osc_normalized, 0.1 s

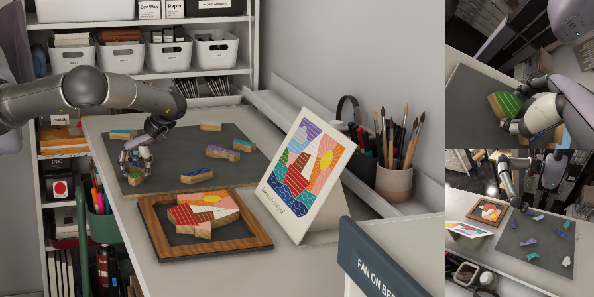R 393 -150 29, 0 -1 -100, -88 47 -1, 34, tips 13 16 104, 20 62 105, 5 63 105, -9 34 54. Base. Camera 120 -1856 675, 27 91 -32, 96 -28 0

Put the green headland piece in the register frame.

[-0.001, -0.002, 0.010, 0.000, 0.000, 0.000, 0.52, 0.000, 0.000, 0.000, 0.001, -0.011, -0.002, 0.000, -0.008, -0.004, 0.000, 0.000, -0.009, 0.000, 0.000, 0.000]
